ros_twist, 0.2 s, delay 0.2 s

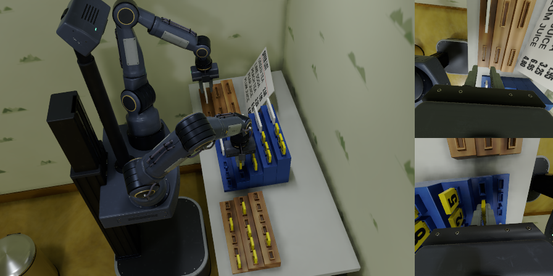R 422 -83 95, -1 0 -100, -100 0 1, 7. L 344 269 183, 0 0 -100, 100 0 0, 28. Base. Camera 267 -1039 1370, 3 66 -75, 99 -13 -8

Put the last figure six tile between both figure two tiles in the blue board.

right_twist: {linear: {x: -0.001, y: 0.000, z: -0.002}, angular: {x: 0.00, y: -0.02, z: 0.00}}
right_gripper: {position: 0.000}
left_twist: {linear: {x: 0.000, y: 0.000, z: 0.000}, angular: {x: 0.00, y: 0.00, z: 0.00}}
left_gripper: {position: 0.028}
cmd_vel: {linear: {x: 0.000, y: 0.000}, angular: {z: 0.00}}
